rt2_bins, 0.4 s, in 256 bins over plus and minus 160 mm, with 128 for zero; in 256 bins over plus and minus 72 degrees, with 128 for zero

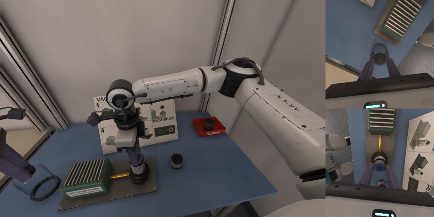R 413 -34 143, 0 0 -100, 95 -32 0, 42. L 491 313 155, 0 0 -100, -90 -43 0, 39. Base. Camera 152 -34 521, 77 -32 -56, -39 -92 0

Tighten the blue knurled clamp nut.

0 127 128 128 128 128 128 254 128 128 128 128 128 128 255 128 128 128
